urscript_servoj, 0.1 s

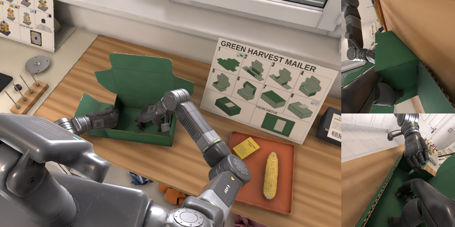R joints 50 19 -54 81 74 -72 -48, 469 -6 777, 0 1 -100, -2 100 1, 51, tips 15 13 124, 22 78 125, 4 79 125, -12 80 122, -27 82 110. L joints 19 48 -42 113 29 -20 -58, 493 147 817, 90 0 -43, -1 100 0, 0, tips 15 -42 124, 17 -53 125, 6 -45 62, -10 -43 56, -22 -42 51. Torso joints 269. Base. Camera -73 -234 1728, 55 14 -83, 21 -98 -3
servoj([0.8794, 0.3346, -0.9442, 1.4120, 1.2941, -1.2600, -0.8379]) # right
rq_move(121) # right
set_thumb([0.015, 0.013, 0.124]) # right
set_index([0.022, 0.078, 0.125]) # right
set_middle([0.004, 0.079, 0.125]) # right
set_ring([-0.012, 0.080, 0.122]) # right
set_little([-0.027, 0.082, 0.110]) # right
servoj([0.3232, 0.8301, -0.7372, 1.9782, 0.5141, -0.3557, -1.0061]) # left
rq_move(255) # left
set_thumb([0.015, -0.042, 0.124]) # left
set_index([0.017, -0.053, 0.125]) # left
set_middle([0.006, -0.045, 0.062]) # left
set_ring([-0.010, -0.043, 0.056]) # left
set_little([-0.022, -0.042, 0.051]) # left
set_torso([0.269])
set_base([0.000, 0.000, 0.0000])

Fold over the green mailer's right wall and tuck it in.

servoj([0.8668, 0.3339, -0.9489, 1.3963, 1.2872, -1.2463, -0.8534]) # right
rq_move(122) # right
set_thumb([0.014, 0.016, 0.125]) # right
set_index([0.020, 0.081, 0.125]) # right
set_ring([-0.012, 0.079, 0.122]) # right
servoj([0.3079, 0.8296, -0.7412, 1.9578, 0.4942, -0.3082, -1.0268]) # left
set_thumb([0.015, -0.041, 0.124]) # left
set_index([0.017, -0.054, 0.125]) # left
set_little([-0.021, -0.042, 0.051]) # left
set_torso([0.268])
set_base([0.000, 0.000, -0.0002])
